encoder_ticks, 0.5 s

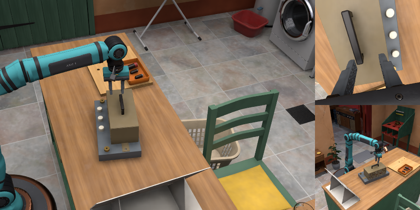R joints 11 2 85 -3 93 -75, 656 -130 219, -2 -5 -100, -89 45 0, 40. Base. Camera -6 -1228 1312, 47 57 -67, 80 -60 5
2175,2068,3019,2014,3111,1200,40,0,0,2048

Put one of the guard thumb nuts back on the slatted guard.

1975,2087,3059,1909,3132,1399,37,0,0,2048
